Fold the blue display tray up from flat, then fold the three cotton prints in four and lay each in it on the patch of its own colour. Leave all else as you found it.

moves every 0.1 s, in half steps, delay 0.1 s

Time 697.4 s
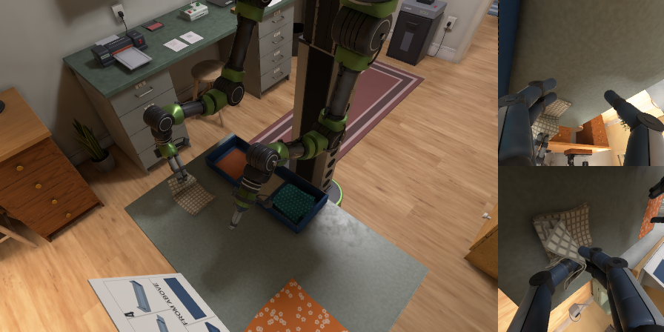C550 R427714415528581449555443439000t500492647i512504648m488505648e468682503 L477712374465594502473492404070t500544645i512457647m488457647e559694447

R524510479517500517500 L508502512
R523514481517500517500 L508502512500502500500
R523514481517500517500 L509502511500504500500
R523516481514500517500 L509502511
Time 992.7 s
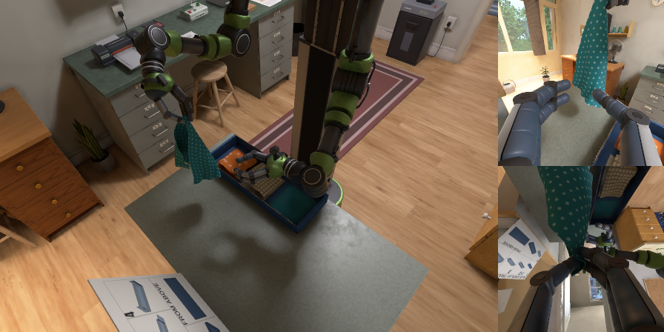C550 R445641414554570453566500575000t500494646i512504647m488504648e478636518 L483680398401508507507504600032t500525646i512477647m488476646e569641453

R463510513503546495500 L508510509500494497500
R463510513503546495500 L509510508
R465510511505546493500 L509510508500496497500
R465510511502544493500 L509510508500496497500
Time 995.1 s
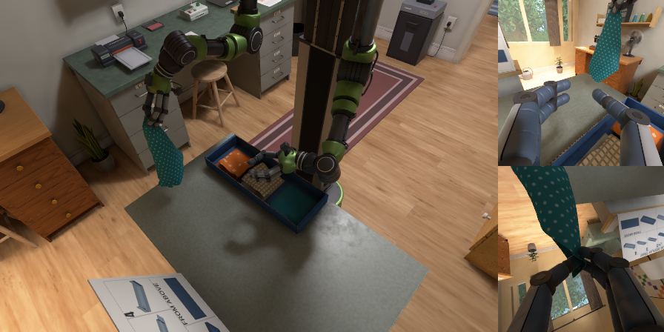C550 R416650423471566430576472442000t500494646i512505647m488504648e487639524 L493688403402515490491503599032t500525646i512477647m488476646e575641468

R476514515497544490500 L508508509500494497500
R475512516497544490500 L506508508
R477512517497542490500 L506508508500496497500
R482510513498532494500 L504508507
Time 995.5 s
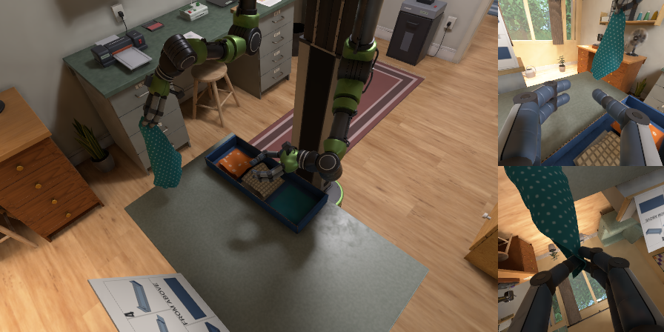C550 R412652426458566438558467426000t500494646i512505647m488504648e485638520 L495689403402517487488503599032t500525646i512477647m488476646e576640470

hold
L500502506499498498500
hold
hold
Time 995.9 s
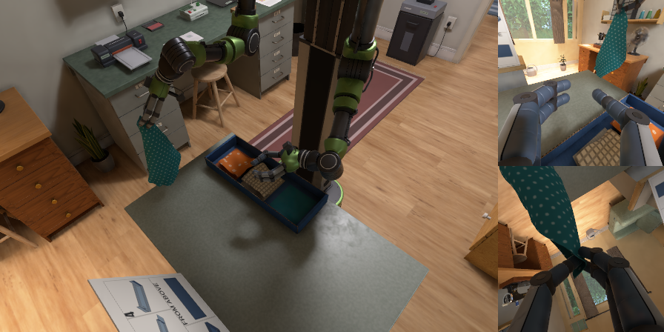C550 R410653426453566442549465420000t500494646i512505647m488504648e485638519 L496690404403518486486503599032t500525646i512477647m488476646e576640471

hold
hold
hold
hold
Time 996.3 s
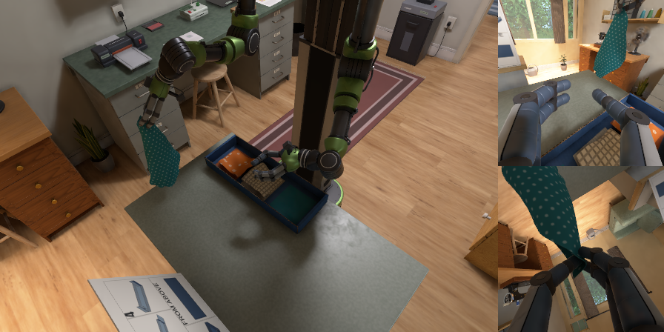C550 R410653427453566442549465420000t500494646i512505647m488504648e485638519 L496690404403518486486503599032t500525646i512477647m488476646e576640471

L497502503
hold
hold
hold
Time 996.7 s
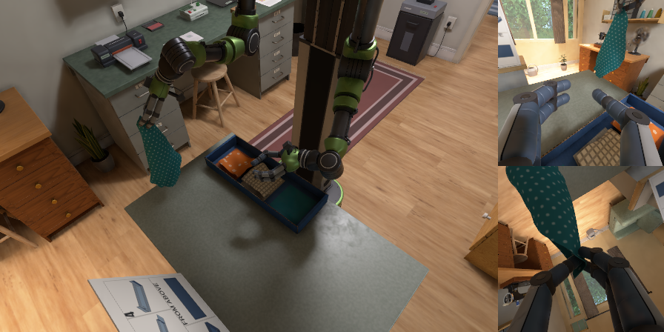C550 R410653426453566442549465420000t500494646i512505647m488504648e485638519 L496690404403518486486504599032t500525646i512477647m488476646e576640471

R503516495
R507530486500498497500
R510540478
R512544477
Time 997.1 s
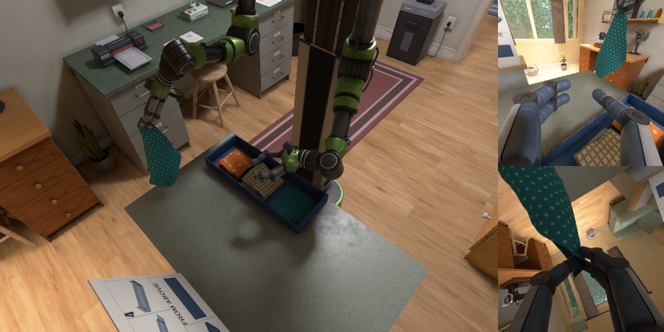C550 R411655425453567442550465420000t500494646i512505647m488504648e485638518 L496690404403518486486504599032t500525646i512477647m488476646e576640471

R514540473
R515536469
R516530463
R517530462
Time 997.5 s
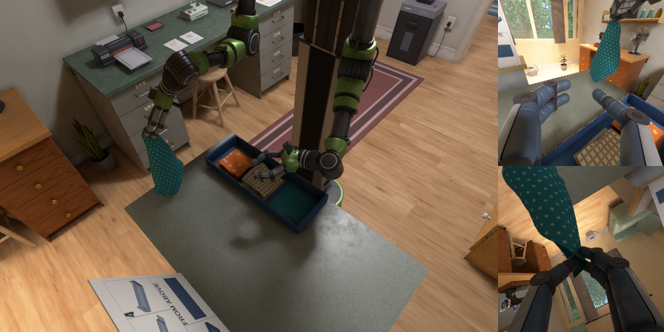C550 R413661420454567442550465421000t500494646i512505647m488504648e485637516 L496690404403518486486504599032t500525646i512477647m488476646e576640471

R517528462
R517528462
R517526462
R517528462
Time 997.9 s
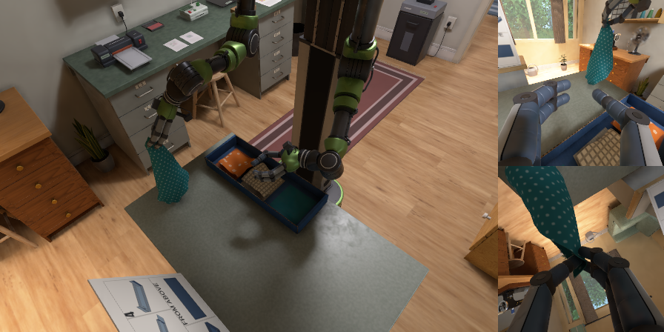C550 R416666412454567442550465421000t500494646i512505647m488504648e484636512 L496690404403518486486503599032t500525646i512477647m488476646e576640471

R517528462
R516528460
R518528459
R516526460
